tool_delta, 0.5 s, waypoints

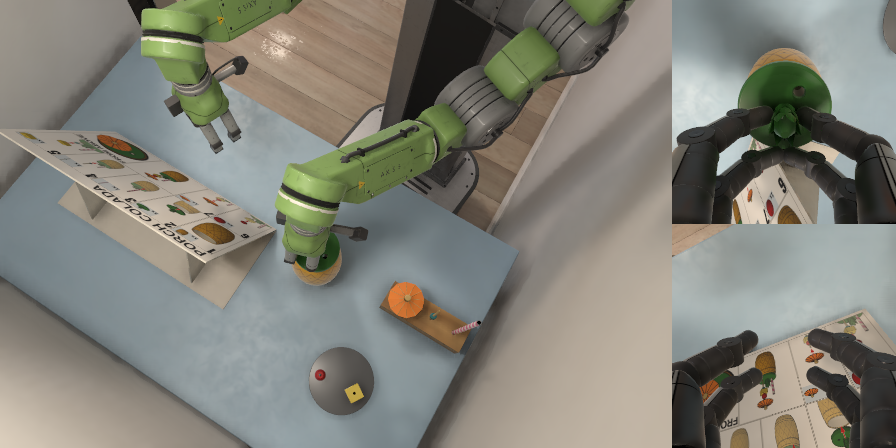R -203 840 435, 0 100 0, 60 -1 -80, 40, tips 18 -28 147, 18 28 147, -18 28 147, -18 -28 147. L -35 877 233, -6 100 1, -22 0 -97, 17, tips 18 16 146, 18 -16 145, -18 -7 142, -18 7 142. Base. Camera 1040, 2 96 29, 100 -2 0

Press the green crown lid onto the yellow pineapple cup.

R500500500500500500501t500500499i500500500m500500500r500500500 L502500524500500500485t500493497i500511495m500501500r500499500 B500500500
